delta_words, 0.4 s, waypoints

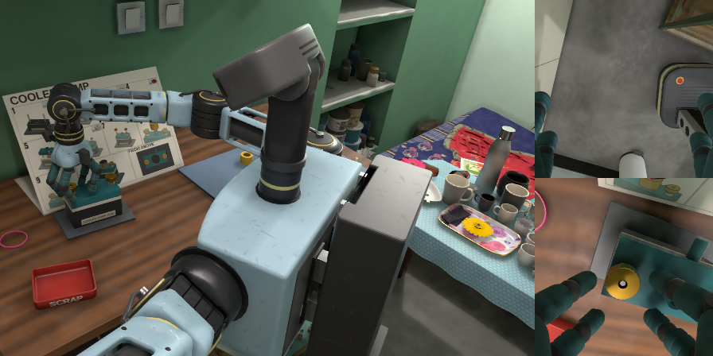R -370 697 947, 0 100 0, 55 0 84, 40, tips 18 -29 131, 19 28 131, -19 25 132, -19 -25 132. L -400 590 313, 0 100 0, 44 0 90, 112, tips 19 66 131, 19 -66 131, -19 -66 131, -19 66 131. Base. Camera 811, 6 55 84, 99 -11 0

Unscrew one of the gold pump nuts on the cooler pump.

R left 1 down 1 near 2 cw 8 close 4t500503500i500499500m500501500r500498500 L right 0 B500500500
